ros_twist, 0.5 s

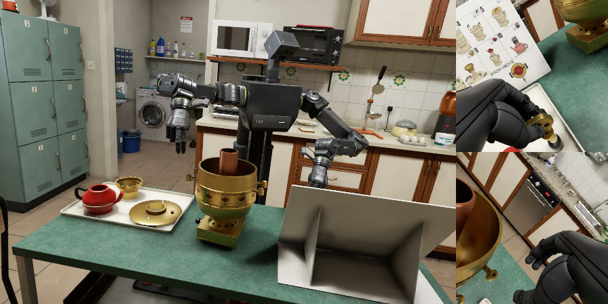R 565 -458 287, 1 0 -100, 98 -18 0, 36, tips 13 15 104, 20 64 105, 6 64 105, -8 34 55, -18 33 50. L 522 17 102, -10 -22 -97, -92 38 0, 2, tips 13 -31 104, 21 -45 106, 5 -47 105, -8 -34 49, -18 -33 44. Base. Camera 1401 -517 532, -93 23 -29, 21 97 8

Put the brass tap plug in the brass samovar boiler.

right_twist: {linear: {x: 0.000, y: 0.000, z: 0.000}, angular: {x: 0.00, y: 0.00, z: 0.00}}
right_gripper: {position: 0.036}
right_thumb: {thumb_x: 0.000, thumb_y: 0.000, thumb_z: 0.000}
right_index: {index_x: 0.000, index_y: 0.000, index_z: 0.000}
right_middle: {middle_x: 0.000, middle_y: 0.000, middle_z: 0.000}
right_ring: {ring_x: 0.000, ring_y: 0.000, ring_z: 0.000}
right_little: {little_x: 0.000, little_y: 0.000, little_z: 0.000}
left_twist: {linear: {x: 0.002, y: -0.003, z: 0.080}, angular: {x: 0.00, y: 0.00, z: 0.00}}
left_gripper: {position: 0.000}
left_thumb: {thumb_x: 0.000, thumb_y: 0.000, thumb_z: 0.000}
left_index: {index_x: 0.000, index_y: 0.000, index_z: 0.000}
left_middle: {middle_x: 0.000, middle_y: 0.000, middle_z: 0.000}
left_ring: {ring_x: -0.001, ring_y: -0.002, ring_z: -0.002}
left_little: {little_x: -0.001, little_y: -0.002, little_z: -0.002}
cmd_vel: {linear: {x: 0.000, y: 0.000}, angular: {z: 0.000}}
